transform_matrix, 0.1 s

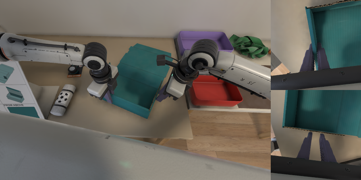R 412 -39 81, 5 23 -97, 98 -22 0, 22. L 372 180 42, 0 0 -100, 98 -22 0, 9. Base. Head 12 58. Camera 137 14 543, 52 11 -85, 21 -98 0
right matrix: 0.215 0.975 0.050 0.412 0.947 -0.221 0.235 -0.039 0.240 -0.003 -0.971 0.081; gripper: 0.022
left matrix: 0.221 0.975 0.000 0.372 0.975 -0.221 0.001 0.180 0.001 0.000 -1.000 0.042; gripper: 0.009
base: 0.000 0.000 0.000
head: 0.208 1.012

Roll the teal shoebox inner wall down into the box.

right matrix: 0.209 0.977 0.049 0.408 0.948 -0.215 0.234 -0.040 0.239 -0.002 -0.971 0.102; gripper: 0.013
left matrix: 0.221 0.975 0.001 0.372 0.975 -0.221 0.000 0.179 0.001 0.001 -1.000 0.042; gripper: 0.007
